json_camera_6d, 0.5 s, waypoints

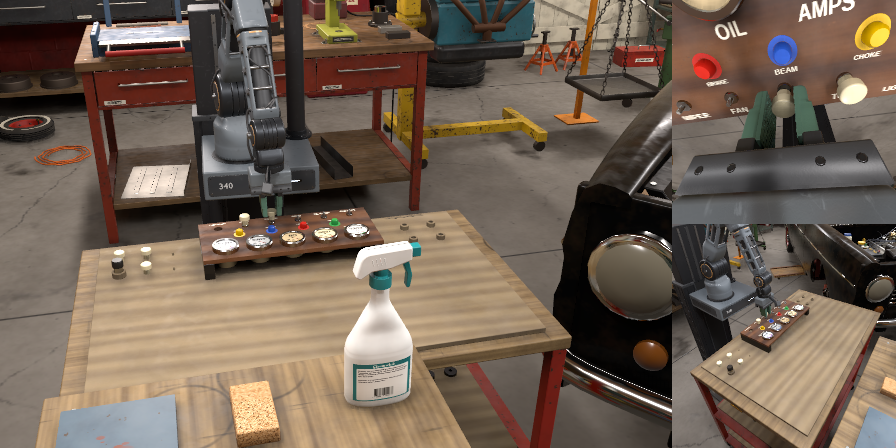R -154 -36 1725, 1 90 44, -98 10 -19, 22. Base. Camera 845, 0 -89 -45
{"arm": {"position": [-0.154, -0.036, 1.725], "rotation": [0.219, 0.430, -0.876, -0.976, 0.104, -0.193], "gripper": 0.022}, "base": [0.000, 0.000, 0.000]}

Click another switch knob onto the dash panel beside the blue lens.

{"arm": {"position": [-0.154, -0.026, 1.729], "rotation": [0.219, 0.430, -0.876, -0.976, 0.104, -0.193], "gripper": 0.010}, "base": [0.000, 0.000, 0.000]}
